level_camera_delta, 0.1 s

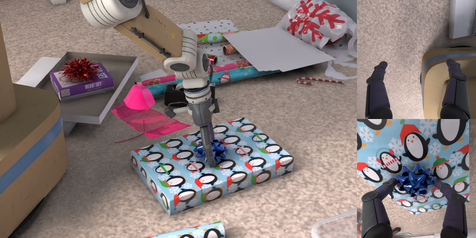R 66 767 1111, 21 98 -1, 6 0 100, 80, tips 0 -51 146, 0 45 146. L -747 545 1374, 0 100 0, 94 0 -35, 126, tips 0 75 146, 0 -74 147. Camera 828, -1 52 85, 100 2 0

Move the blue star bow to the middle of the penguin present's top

R499501499500500500501t500499500i500501500 L500500500
